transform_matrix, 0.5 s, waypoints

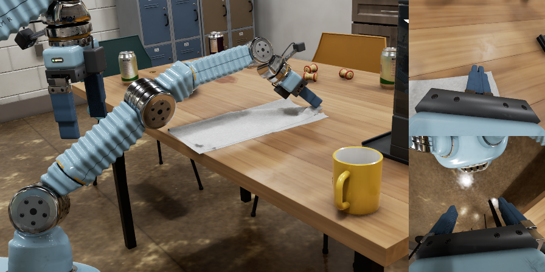R 313 13 207, 0 0 -100, 0 100 0, 94. L 670 652 35, 68 27 -68, 38 -93 0, 2. Camera 680 -667 439, -23 91 -35, 97 21 -8
right matrix: -1.000 0.000 -0.002 0.313 0.000 1.000 -0.002 0.013 0.002 -0.002 -1.000 0.207; gripper: 0.094
left matrix: 0.632 0.376 0.678 0.670 0.259 -0.927 0.272 0.652 0.731 0.004 -0.683 0.035; gripper: 0.002

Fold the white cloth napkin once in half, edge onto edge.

right matrix: -1.000 0.000 -0.001 0.313 0.000 1.000 -0.001 0.013 0.001 -0.001 -1.000 0.207
left matrix: 0.635 0.376 0.675 0.674 0.258 -0.927 0.273 0.647 0.728 0.001 -0.685 0.025; gripper: 0.014
